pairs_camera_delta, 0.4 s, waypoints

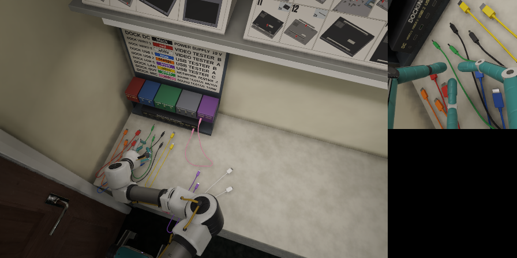R -246 87 1086, 12 -28 95, -13 95 29, 20, tips 0 -16 200, 14 8 200, -14 8 200. Base. Camera 1097, 1 -47 -88

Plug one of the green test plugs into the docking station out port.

position x=+2 y=+6 z=+33 rotation rx=-0.2 ry=-0.6 rz=-0.5 grip=-1 thumb thumb_x=+0 thumb_y=+0 thumb_z=+0 index index_x=-1 index_y=+0 index_z=-1 middle middle_x=+1 middle_y=+0 middle_z=-1 | base forward=+0 left=+0 turn_left=+0.0
